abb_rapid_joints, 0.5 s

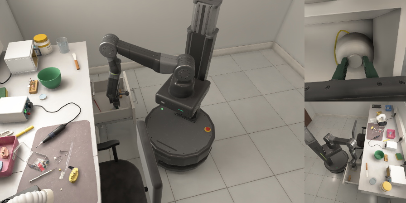R joints 65 81 86 0 13 -19, 195 -435 389, 0 0 -100, 71 71 0, 36. Torso joints 280. Camera 1064 375 1689, -60 -35 -72, -51 86 1
MoveAbsJ [64.5,81.2,85.9,-0.2,12.7,-19.4], vmax, fine, tool0;
g_MoveTo 35.7;
Set_torso [280.1];

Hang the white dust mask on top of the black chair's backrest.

MoveAbsJ [64.8,80.6,86.2,-0.1,13.0,-19.8], vmax, fine, tool0;
g_MoveTo 32.7;
